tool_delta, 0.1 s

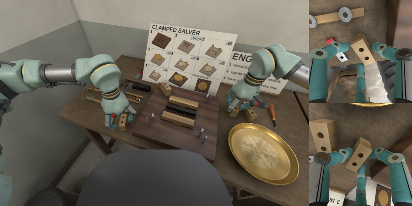R 359 449 367, 0 100 0, -95 0 32, 31, tips 0 -25 146, 19 13 145, -19 13 145. L -141 445 297, 0 100 0, 100 0 1, 53, tips 0 35 146, 30 -17 146, -30 -17 147. Base. Head 0 49. Camera 1289, 0 75 66, 100 0 0

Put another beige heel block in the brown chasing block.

R500500465500500500469t500523488i477484484m523484484 L500500508500500500499t500500500i500500500m500500500 B500500500
